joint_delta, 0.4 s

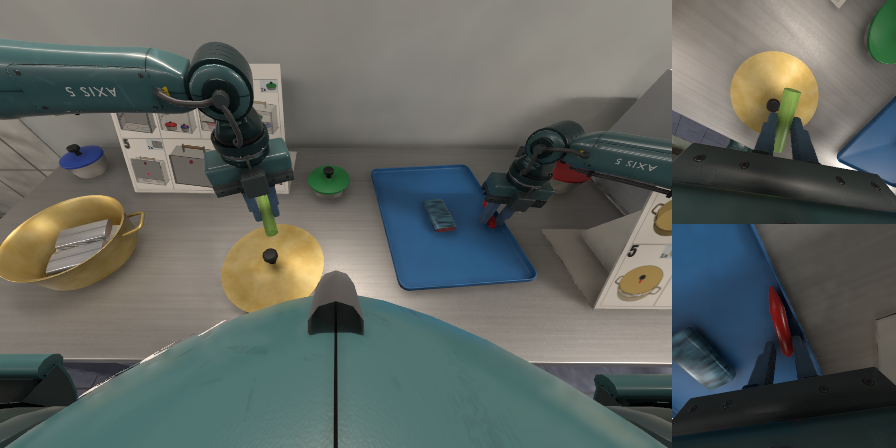R joints 91 62 -109 91 -90 72 -142, 472 -375 23, 0 0 -100, -16 -99 0, 24. L joints 105 39 -101 117 -80 84 -83, 384 122 153, 0 0 -100, 35 -94 0, 20. Torso joints 402. Base. Head 0 52. Camera 104 0 473, 62 0 -79, 0 -100 0

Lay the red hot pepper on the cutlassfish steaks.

R496499499498499496500500 L500500500500500500500497 B500500500
